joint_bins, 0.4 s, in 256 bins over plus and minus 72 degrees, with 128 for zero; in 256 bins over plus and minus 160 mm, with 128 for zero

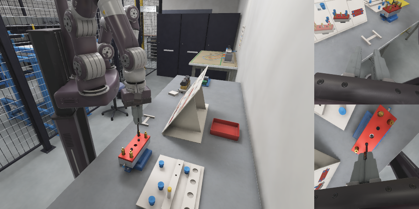R joints 47 -2 32 120 0 31 -151, 246 -385 1025, 0 0 -100, -97 -25 0, 4. L joints 30 22 34 135 -102 -61 170, 276 94 1021, 20 -87 -45, -97 -23 0, 24. Torso joints 760. Base. Camera 247 -892 1353, 13 88 -47, 99 -14 0

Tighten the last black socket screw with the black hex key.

128 130 130 128 128 125 124 0 128 128 128 128 128 128 128 64 128 128 128 128
